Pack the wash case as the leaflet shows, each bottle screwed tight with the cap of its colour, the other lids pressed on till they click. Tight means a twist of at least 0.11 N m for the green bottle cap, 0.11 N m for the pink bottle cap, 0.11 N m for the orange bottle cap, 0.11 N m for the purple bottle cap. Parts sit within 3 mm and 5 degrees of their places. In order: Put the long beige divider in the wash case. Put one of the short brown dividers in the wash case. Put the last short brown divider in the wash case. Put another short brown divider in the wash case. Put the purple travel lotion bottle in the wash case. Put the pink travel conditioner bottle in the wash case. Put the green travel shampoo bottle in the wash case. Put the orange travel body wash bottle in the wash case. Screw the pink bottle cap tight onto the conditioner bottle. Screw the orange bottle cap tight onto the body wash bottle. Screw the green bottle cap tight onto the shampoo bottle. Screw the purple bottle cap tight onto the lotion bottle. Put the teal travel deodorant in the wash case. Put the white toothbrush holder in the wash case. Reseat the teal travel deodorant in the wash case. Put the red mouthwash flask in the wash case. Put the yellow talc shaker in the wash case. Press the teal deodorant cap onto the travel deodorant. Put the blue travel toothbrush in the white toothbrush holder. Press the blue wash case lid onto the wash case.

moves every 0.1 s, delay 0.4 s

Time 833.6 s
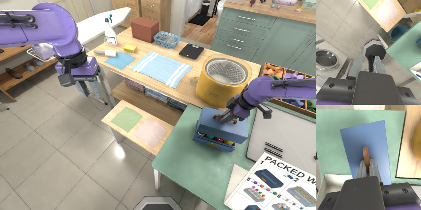C552 R577639335478597508534500594011e611532270 L447590329500600500600500500031e402518261 E500552

R500505500
R500505500
R500505500
R500505500
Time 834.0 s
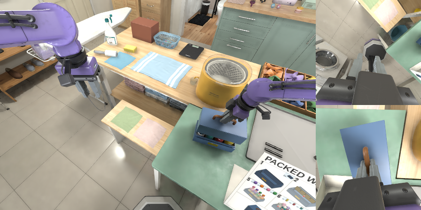C552 R577641335478597508534500594011e611532271 L447590329500600500600500500031e402518261 E500552

R500505500
R500505500
R500505500
R500505499
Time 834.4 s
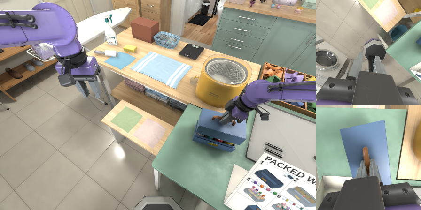C552 R577642335478597508534500594011e611533272 L447590329500600500600500500031e402518261 E500552

R500505499
R500505499
R500504499
R499504500
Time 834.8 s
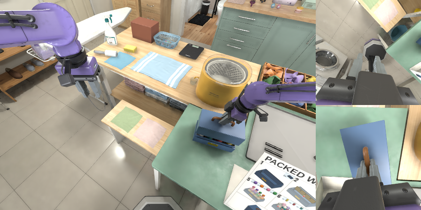C552 R577644336478597508534500594011e610534273 L447590329500600500600500500031e402518261 E500552

R500504500
R500505500
R500505500
R500505500
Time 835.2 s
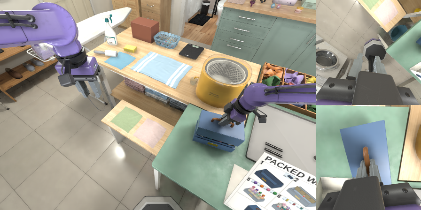C552 R577646335478597508534500594011e610535274 L447590329500600500600500500031e402518261 E500552

R499505500
R500505500
R500505500
R500505500
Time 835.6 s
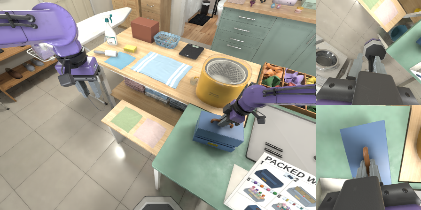C552 R577648335478597508534500594011e610536275 L447590329500600500600500500031e402518261 E500552

R500505500
R500504500
R500504500501500500500
R500504500
